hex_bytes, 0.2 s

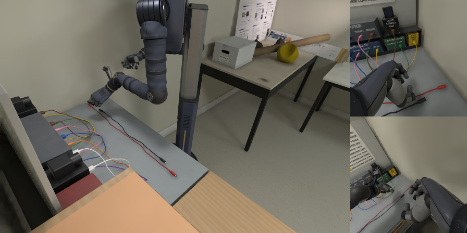R -260 564 1256, -11 53 -84, -99 0 13, 15, tips 17 25 106, 18 68 107, 6 44 74, -10 40 66, -21 39 59. L -423 690 1044, -38 86 33, 65 0 76, 11, tips 18 -29 106, 18 -65 108, 7 -44 74, -10 -40 66, -22 -39 60. Base. Camera 786, 4 59 81, 100 -6 0

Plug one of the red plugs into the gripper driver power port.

800800800800800800D888008008008008008008008008008008008008008008009458419287E07FA855E2C800800800800800800800800800800800800800800800800800800
